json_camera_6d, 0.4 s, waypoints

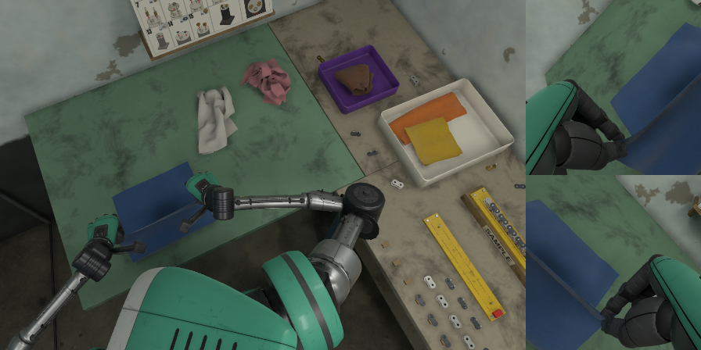R -177 66 1158, -4 35 94, -63 -74 25, 0, tips 12 39 125, 18 48 125, 6 45 63, -10 43 56, -22 42 51. L -387 162 1117, -1 33 94, 24 92 -32, 0, tips 13 -38 126, 17 -50 125, 7 -44 65, -10 -42 58, -21 -41 52. Base. Camera 2042, 0 -39 -92
{"right": {"position": [-0.177, 0.066, 1.158], "rotation": [-0.775, 0.581, -0.246, -0.630, -0.737, 0.245], "gripper": 0.000, "thumb": [0.012, 0.039, 0.125], "index": [0.018, 0.048, 0.125], "middle": [0.006, 0.045, 0.063], "ring": [-0.010, 0.043, 0.056], "little": [-0.022, 0.042, 0.051]}, "left": {"position": [-0.387, 0.162, 1.117], "rotation": [0.971, -0.223, 0.084, 0.238, 0.917, -0.321], "gripper": 0.000, "thumb": [0.013, -0.038, 0.126], "index": [0.017, -0.050, 0.125], "middle": [0.007, -0.044, 0.065], "ring": [-0.010, -0.042, 0.058], "little": [-0.021, -0.041, 0.052]}, "base": [0.000, 0.000, 0.000]}

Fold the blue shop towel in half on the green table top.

{"right": {"position": [-0.197, 0.025, 1.165], "rotation": [-0.817, 0.531, -0.225, -0.565, -0.663, 0.491], "gripper": 0.000, "thumb": [0.015, 0.048, 0.123], "index": [0.018, 0.040, 0.122], "middle": [0.006, 0.045, 0.063], "ring": [-0.010, 0.043, 0.056], "little": [-0.022, 0.042, 0.052]}, "left": {"position": [-0.407, 0.122, 1.125], "rotation": [0.952, -0.283, 0.114, 0.298, 0.784, -0.544], "gripper": 0.000, "thumb": [0.015, -0.049, 0.123], "index": [0.018, -0.042, 0.122], "middle": [0.007, -0.044, 0.066], "ring": [-0.010, -0.042, 0.058], "little": [-0.021, -0.041, 0.053]}, "base": [0.000, 0.000, 0.000]}
